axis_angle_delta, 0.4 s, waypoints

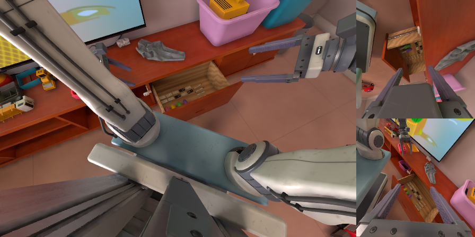R 539 -80 556, 13 82 -56, 96 4 28, 80. L 480 347 395, 46 -41 -78, 78 61 14, 70. Camera 212 20 818, 34 13 -93, 35 -94 0

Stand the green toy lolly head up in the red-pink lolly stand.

right position: 0.0 0.0 0.0
left position: 4.1 -8.3 -8.4; rotation: 0.30 0.26 -0.92 24.4; gripper: 6.2
